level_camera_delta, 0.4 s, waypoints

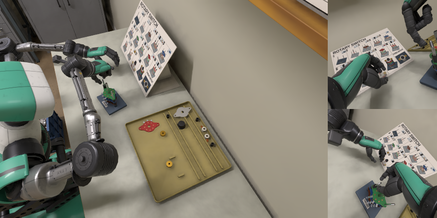R -260 674 635, 2 100 9, 40 -9 91, 8, tips 15 30 125, 16 63 126, 7 44 65, -10 42 58, -22 41 52. L -235 728 778, 64 75 -16, -77 63 -14, 20, tips 15 -30 124, 21 -64 125, 4 -65 125, -12 -65 122, -27 -67 109. Base. Camera 806, 2 82 58, 100 -2 0

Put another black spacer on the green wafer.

R500491500500500500501t500500499i499500499m500499507r500498505l501497505 L500500500500500500501t500500500i500500500m500500500r500500500 B500500500
